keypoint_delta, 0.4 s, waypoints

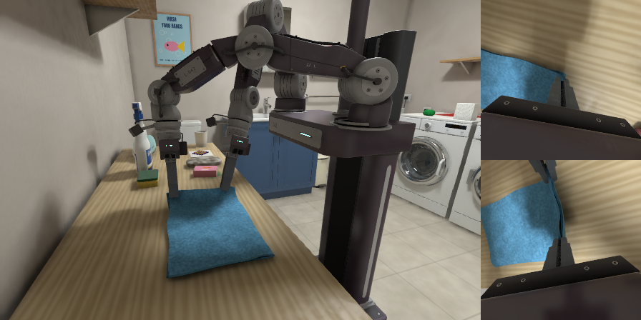R -44 270 619, -22 93 -31, -28 24 93, 4. L -182 273 585, 6 98 -18, -28 19 94, 5. Camera 317, 0 30 96, 100 0 0

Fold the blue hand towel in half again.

R516451439507502500510501492 L519448421503500525500506533
